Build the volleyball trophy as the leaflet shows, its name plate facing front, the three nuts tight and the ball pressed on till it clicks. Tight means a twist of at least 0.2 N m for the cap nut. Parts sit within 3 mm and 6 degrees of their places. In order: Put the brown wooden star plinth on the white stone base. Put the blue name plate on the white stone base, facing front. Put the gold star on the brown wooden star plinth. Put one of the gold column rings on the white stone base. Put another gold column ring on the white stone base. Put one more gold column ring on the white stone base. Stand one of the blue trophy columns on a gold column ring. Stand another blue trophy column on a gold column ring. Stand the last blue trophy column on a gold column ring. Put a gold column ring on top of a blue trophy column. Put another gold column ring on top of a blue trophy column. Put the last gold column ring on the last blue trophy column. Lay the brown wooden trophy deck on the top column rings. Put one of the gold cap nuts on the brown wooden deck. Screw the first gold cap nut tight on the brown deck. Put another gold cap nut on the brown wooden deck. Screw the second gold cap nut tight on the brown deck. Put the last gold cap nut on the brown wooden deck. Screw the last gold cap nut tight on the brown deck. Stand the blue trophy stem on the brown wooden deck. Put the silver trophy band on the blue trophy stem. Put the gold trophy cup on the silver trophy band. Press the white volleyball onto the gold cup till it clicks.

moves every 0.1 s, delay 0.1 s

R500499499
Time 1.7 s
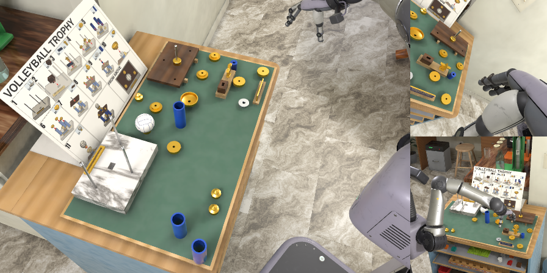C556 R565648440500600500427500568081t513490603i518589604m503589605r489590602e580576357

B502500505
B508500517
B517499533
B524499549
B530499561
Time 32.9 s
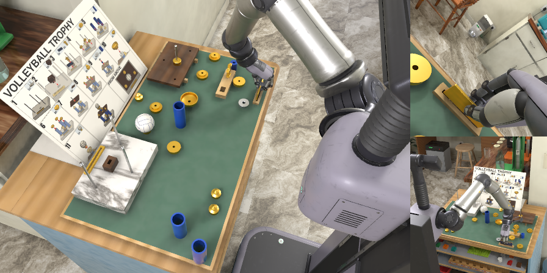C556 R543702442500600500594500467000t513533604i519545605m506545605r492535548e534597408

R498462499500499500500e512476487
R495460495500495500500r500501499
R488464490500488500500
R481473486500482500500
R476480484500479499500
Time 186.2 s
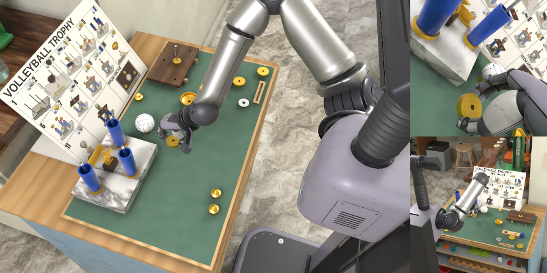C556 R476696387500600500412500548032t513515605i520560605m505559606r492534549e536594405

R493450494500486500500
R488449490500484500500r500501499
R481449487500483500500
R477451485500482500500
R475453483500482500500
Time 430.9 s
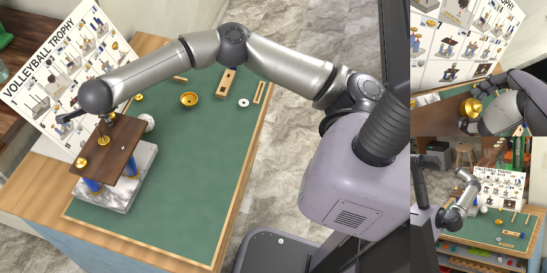C556 R439670388500600501478499598036t512515604i520563606m506564605r492534555e514619394

R501499499500478500500
R501499499500478500500
R501499499500478500500
R501498499500477500500
R501499499500477500500
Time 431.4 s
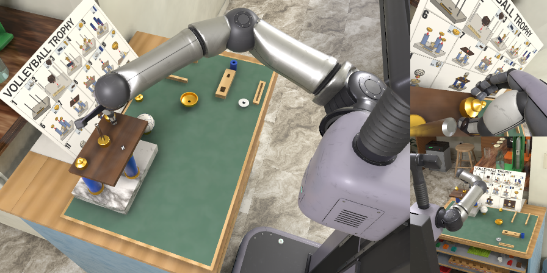C556 R439670388500600501444499583036t512515604i520563606m506564605r492534555e520617404

R500499499500477500500e512503517
R500499499500478500500
R500499499500478500500
R500500500500478500500
R501499499500477500500
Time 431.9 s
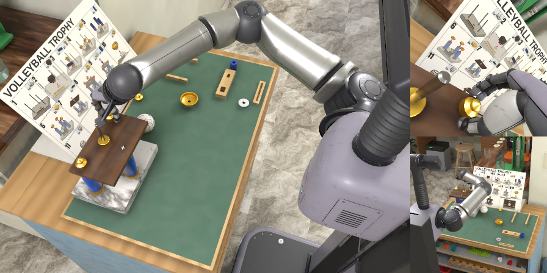C556 R439670388500600501419499559036t512515604i520563606m506564605r492534555e525618411

R501499499499477500500
R501499499499478500500
R501499499500478500500e509507512
R501499498500478500500
R500499499500477500500
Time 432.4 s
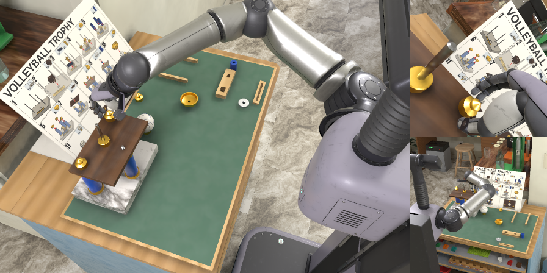C556 R439670388500600500404500528036t512515604i520563606m506564605r492534555e529620416

R500499499500477500500
R500499499500477500500
R501499498500478500500
R501499498500478500500
R500499498500478500500e501512504
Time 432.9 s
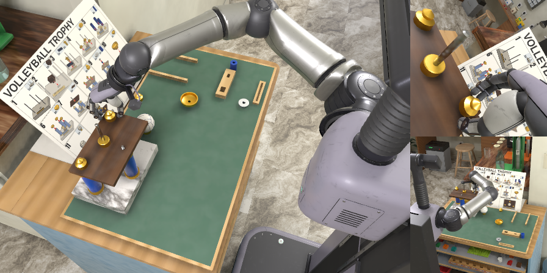C556 R439670388500600500400500497036t512515604i520563606m506564605r492534555e531622418

R500500499500477500500
R500500499500477500500
R501501499500477500500
R501500499500477500500
R501499498500477500500
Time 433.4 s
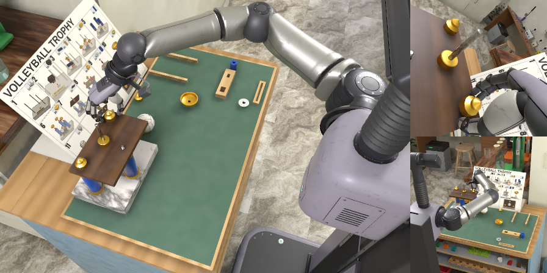C556 R439671388500600500407500464036t512515604i520563606m506564605r492534555e531626419

R500499498500477500500
R500499498500478500500
R500499499500478500500e490511491
R501499499500477500500
R501499499500477500500
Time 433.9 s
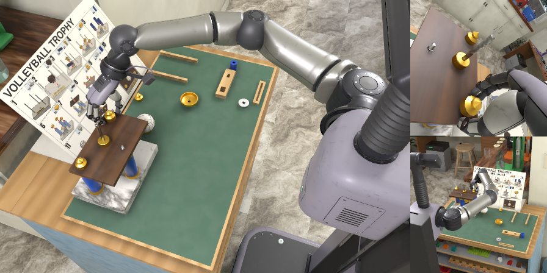C556 R439670388500600500427500432036t512515604i520563606m506564605r492534555e526631416

R501500498500478500500
R500499499500481500500
R500499499501486500500
R500499499501492500500
hold
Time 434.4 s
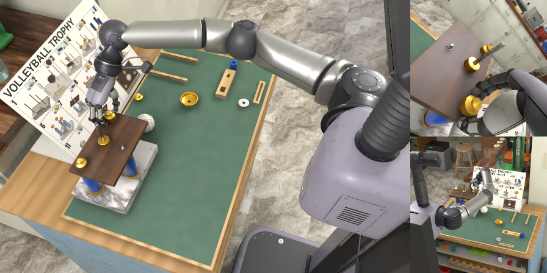C556 R439671388501600500448500415036t512515604i520563606m506564605r492534555e522632410

R501498499500499500500
hold
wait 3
Rt501505500i500494499m500495500
R501500499
Ri500494500
